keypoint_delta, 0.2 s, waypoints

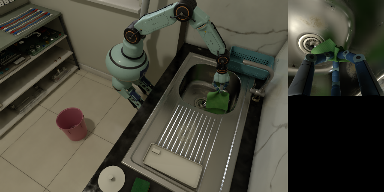R 499 939 829, 19 97 -16, 73 -25 -64, 9, tips 0 -14 144, 10 6 143, -10 5 143. Base. Camera 1714, -1 77 64, 100 1 0

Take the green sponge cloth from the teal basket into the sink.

R488473506500500490512495493t500498501i502502501m498502502 B500500500
